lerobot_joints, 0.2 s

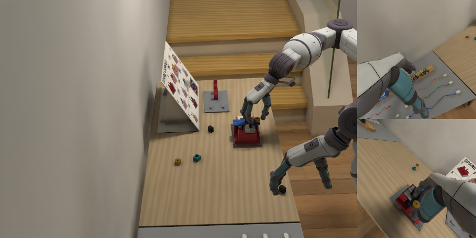R joints 129 78 -90 128 71 -61 37, 647 -304 94, 0 0 -100, 95 30 0, 37, tips 21 30 153, 34 90 154, 9 85 154. L joints 97 64 -11 117 74 -114 31, 614 432 350, 0 0 -100, -100 0 0, 119, tips 21 14 152, 30 -130 154, 6 -130 154. Torso joints 286. Base. Camera 872 1468 1257, 5 -84 -54, -100 -2 -7
{"right_j1.pos": 128.9, "right_j2.pos": 78.3, "right_j3.pos": -90.1, "right_j4.pos": 128.0, "right_j5.pos": 70.6, "right_j6.pos": -61.1, "right_j7.pos": 37.5, "right_grip.pos": 31, "right_thumb_x.pos": 20.7, "right_thumb_y.pos": 29.6, "right_thumb_z.pos": 153.2, "right_index_x.pos": 33.9, "right_index_y.pos": 90.0, "right_index_z.pos": 154.1, "right_middle_x.pos": 9.1, "right_middle_y.pos": 84.8, "right_middle_z.pos": 154.3, "left_j1.pos": 96.9, "left_j2.pos": 63.7, "left_j3.pos": -11.0, "left_j4.pos": 116.7, "left_j5.pos": 74.0, "left_j6.pos": -113.6, "left_j7.pos": 31.5, "left_grip.pos": 100, "left_thumb_x.pos": 21.4, "left_thumb_y.pos": 13.5, "left_thumb_z.pos": 151.9, "left_index_x.pos": 29.9, "left_index_y.pos": -129.6, "left_index_z.pos": 153.6, "left_middle_x.pos": 5.8, "left_middle_y.pos": -130.1, "left_middle_z.pos": 154.5, "t1.pos": 285.8, "forward.pos": 0.0, "left.pos": 0.0, "turn_left.pos": 0.0}

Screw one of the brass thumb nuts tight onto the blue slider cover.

{"right_j1.pos": 129.2, "right_j2.pos": 78.1, "right_j3.pos": -89.7, "right_j4.pos": 127.9, "right_j5.pos": 71.2, "right_j6.pos": -61.7, "right_j7.pos": 37.4, "right_grip.pos": 31, "right_thumb_x.pos": 21.0, "right_thumb_y.pos": 30.3, "right_thumb_z.pos": 153.5, "right_index_x.pos": 32.7, "right_index_y.pos": 90.2, "right_index_z.pos": 154.1, "right_middle_x.pos": 9.0, "right_middle_y.pos": 86.2, "right_middle_z.pos": 153.9, "left_j1.pos": 96.9, "left_j2.pos": 63.7, "left_j3.pos": -11.0, "left_j4.pos": 116.7, "left_j5.pos": 74.0, "left_j6.pos": -113.6, "left_j7.pos": 31.5, "left_grip.pos": 100, "left_thumb_x.pos": 21.4, "left_thumb_y.pos": 13.5, "left_thumb_z.pos": 151.9, "left_index_x.pos": 29.9, "left_index_y.pos": -129.6, "left_index_z.pos": 153.6, "left_middle_x.pos": 5.8, "left_middle_y.pos": -130.1, "left_middle_z.pos": 154.5, "t1.pos": 285.7, "forward.pos": 0.0, "left.pos": 0.0, "turn_left.pos": 0.0}
